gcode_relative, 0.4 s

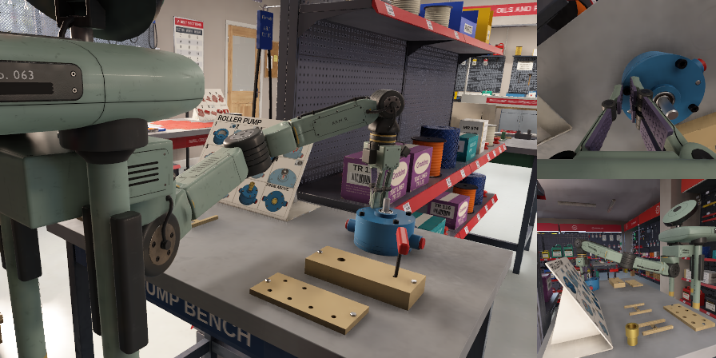R 840 -160 98, 0 0 -100, -48 -88 0, 10. Base. Camera -161 -561 399, 78 58 -24, 61 -79 3

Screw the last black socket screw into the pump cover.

G91 G1 X0.9 Y0.6 Z-1.0 A0.1 B0.0 C-0.4 S25.7
